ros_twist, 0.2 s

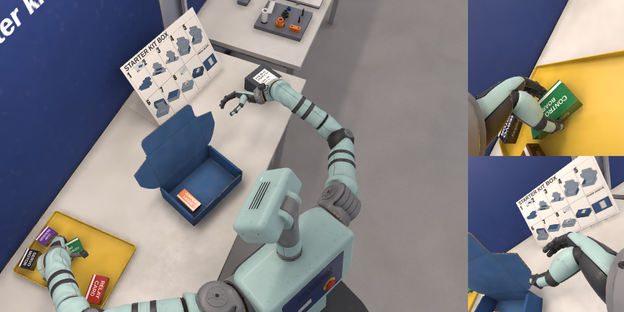R 643 -237 980, -3 96 -29, 97 -4 -25, 50, tips 13 8 105, 18 71 105, 4 71 105. L 618 491 819, 2 -1 -100, -99 11 -2, 52, tips 12 -5 105, 18 -69 105, 4 -70 105. Base. Camera -58 319 2137, 39 -33 -86, -64 -77 0

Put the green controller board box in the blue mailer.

right_twist: {linear: {x: 0.000, y: 0.000, z: 0.000}, angular: {x: 0.00, y: 0.00, z: 0.00}}
right_gripper: {position: 0.050}
right_thumb: {thumb_x: 0.000, thumb_y: 0.000, thumb_z: 0.000}
right_index: {index_x: 0.000, index_y: 0.000, index_z: 0.000}
right_middle: {middle_x: 0.000, middle_y: 0.000, middle_z: 0.000}
left_twist: {linear: {x: -0.004, y: -0.001, z: 0.029}, angular: {x: 0.00, y: 0.00, z: 0.00}}
left_gripper: {position: 0.036}
left_thumb: {thumb_x: 0.000, thumb_y: 0.000, thumb_z: 0.000}
left_index: {index_x: -0.001, index_y: 0.008, index_z: 0.000}
left_middle: {middle_x: 0.000, middle_y: 0.015, middle_z: 0.000}
cmd_vel: {linear: {x: 0.000, y: 0.000}, angular: {z: 0.00}}
